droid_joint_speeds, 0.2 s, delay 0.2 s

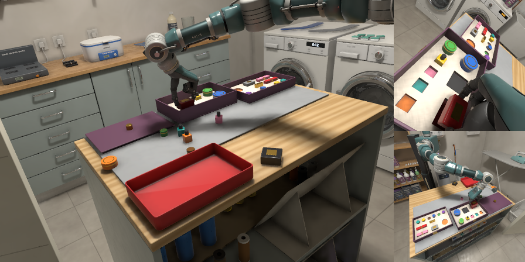R joints 84 51 -100 51 -101 103 -33, 539 -502 71, 8 5 -100, -84 -53 -10, 34, tips 15 14 124, 15 80 125, 6 45 62, -10 42 56, -22 42 51. Torso joints 726. Base. Camera 514 498 449, 0 -89 -45, -99 6 -10

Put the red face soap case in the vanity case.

[0.00, 0.00, 0.00, 0.00, 0.00, 0.00, 0.00, 0.80, 0.008, 0.001, 0.002, 0.000, 0.000, 0.000, 0.000, 0.000, 0.000, 0.003, 0.007, -0.009, 0.000, 0.000, 0.000, 0.000, 0.000, 0.000, 0.00]
